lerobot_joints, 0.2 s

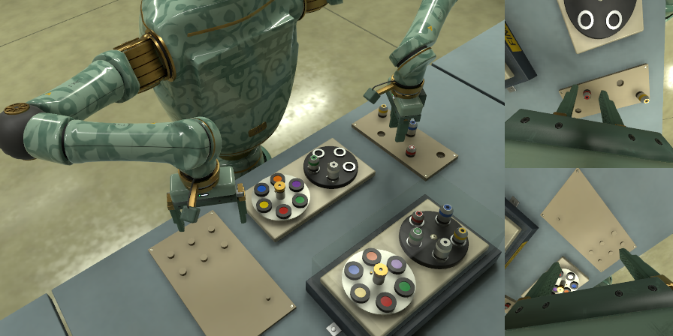R joints 130 62 -114 116 -109 106 -133, 431 -299 1042, 0 0 -100, -49 -87 0, 108. L joints 116 49 -112 117 123 -92 -29, 437 215 963, 0 0 -100, -86 52 0, 40. Torso joints 300. Camera 936 -494 1764, -58 34 -74, 58 81 -8
{"right_j1.pos": 129.6, "right_j2.pos": 61.9, "right_j3.pos": -113.7, "right_j4.pos": 116.1, "right_j5.pos": -109.2, "right_j6.pos": 105.9, "right_j7.pos": -133.0, "right_grip.pos": 98, "left_j1.pos": 115.6, "left_j2.pos": 48.9, "left_j3.pos": -112.1, "left_j4.pos": 117.0, "left_j5.pos": 123.3, "left_j6.pos": -91.7, "left_j7.pos": -28.7, "left_grip.pos": 36, "t1.pos": 300.0}

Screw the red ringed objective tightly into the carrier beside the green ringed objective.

{"right_j1.pos": 129.6, "right_j2.pos": 61.9, "right_j3.pos": -113.7, "right_j4.pos": 116.1, "right_j5.pos": -109.2, "right_j6.pos": 105.9, "right_j7.pos": -133.0, "right_grip.pos": 98, "left_j1.pos": 113.8, "left_j2.pos": 53.1, "left_j3.pos": -112.3, "left_j4.pos": 114.2, "left_j5.pos": 121.3, "left_j6.pos": -92.3, "left_j7.pos": -34.0, "left_grip.pos": 36, "t1.pos": 299.9}
